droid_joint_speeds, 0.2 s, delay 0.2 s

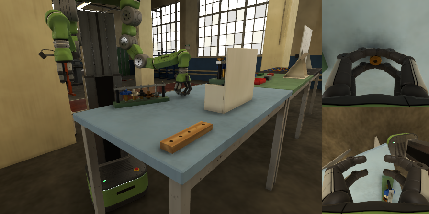R joints 12 -36 87 63 117 152 -68, 422 -267 1021, 0 1 -100, -99 12 0, 35, tips 18 -26 130, 18 25 131, -18 25 131, -18 -25 131. L joints 33 -14 41 75 135 127 12, 393 402 870, 0 0 -100, 0 100 0, 0, tips 18 6 129, 18 -4 129, -18 -6 130, -18 6 130. Torso joints 808. Base. Camera 1320 -308 1118, -83 48 -27, 51 86 -3

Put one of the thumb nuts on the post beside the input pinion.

[0.00, 0.00, 0.00, 0.00, 0.00, 0.00, 0.00, 0.72, 0.000, 0.000, 0.000, 0.000, 0.000, 0.000, 0.000, 0.000, 0.000, 0.000, 0.000, 0.000, -0.07, -0.07, 0.15, 0.10, -0.19, 0.30, 0.27, 1.00, 0.000, 0.000, 0.000, 0.000, 0.000, 0.000, 0.000, 0.000, 0.000, 0.000, 0.000, 0.000, 0.000, 0.000, 0.000, 0.00]
